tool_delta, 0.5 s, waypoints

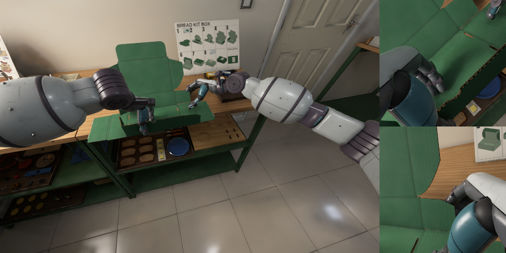R -6 440 600, -71 67 -21, -28 0 96, 75, tips 21 11 153, 30 105 155, 6 106 155. L -181 445 428, 0 100 -9, -2 -9 -100, 55, tips 22 -20 153, 30 -93 154, 6 -97 154. Base. Camera 1320, 0 73 69, 100 0 0

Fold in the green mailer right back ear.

R510467494499500501501t500500500i500500500m500500500 L499500511497499500506t500501500i501494501m500496501 B500500500
